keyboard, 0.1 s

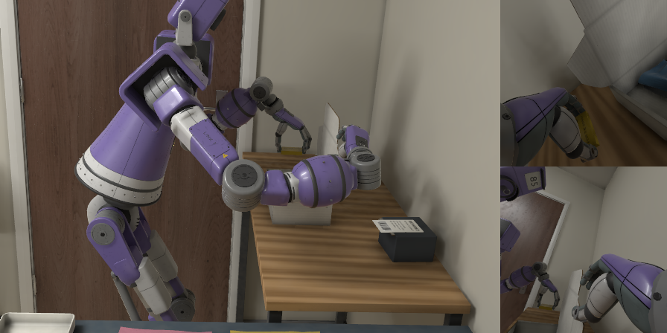R 264 494 1593, -23 51 83, 26 -79 56, 42, tips 15 18 124, 21 75 125, 4 75 125, -12 76 121. L 173 634 1989, 4 100 1, -100 4 6, 65, tips 15 -9 124, 21 -88 125, 4 -90 125, -12 -90 122. Base. Camera 748, 2 33 94, 100 -6 0

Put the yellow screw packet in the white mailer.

L> a4 r1 s12 x14
